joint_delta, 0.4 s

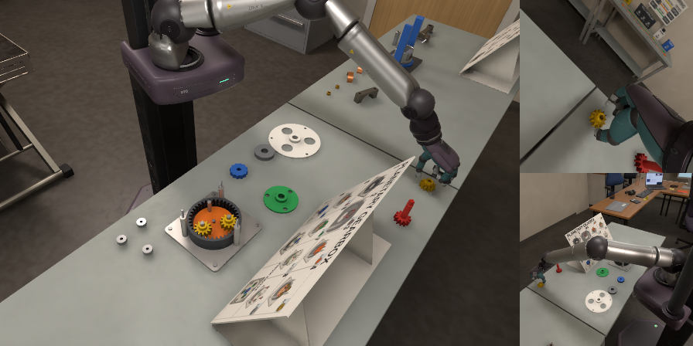R joints -52 76 -35 52 50 26 -16, 645 457 819, 0 0 -100, 87 50 0, 33, tips 15 14 124, 15 80 125, 7 43 74, -10 40 66, -21 40 59. Torso joints 691. Base. Camera 941 -363 1518, -56 43 -71, 56 83 7

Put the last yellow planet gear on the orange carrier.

R505523510489502483499501t500499500i500501500m500500500r500500499l500500500
